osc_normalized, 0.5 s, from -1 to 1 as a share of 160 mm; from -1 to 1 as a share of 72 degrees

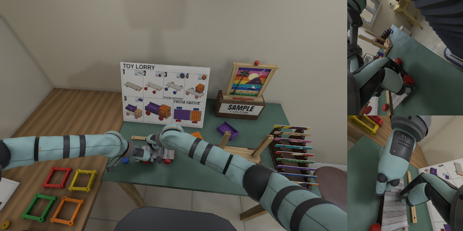R 418 133 38, 0 0 -100, 52 85 0, 0, tips 13 31 104, 14 46 105, 5 36 63. L 364 159 21, 17 1 -99, -6 100 0, 17, tips 13 -19 105, 13 -60 105, 6 -38 55. Base. Head 6 49. Camera 85 9 685, 64 6 -77, 10 -100 0

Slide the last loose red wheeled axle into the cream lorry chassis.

[0.000, 0.000, 0.000, 0.000, 0.000, 0.000, 0.93, 0.000, -0.003, 0.002, 0.000, 0.000, 0.000, 0.000, 0.000, 0.000, 0.000, 0.000, 0.000, 0.000, 0.000, 0.000, 0.25, -0.001, 0.051, 0.001, -0.001, -0.054, 0.001, 0.000, 0.000, 0.032, 0.000, 0.000, 0.000, 0.000, 0.000]
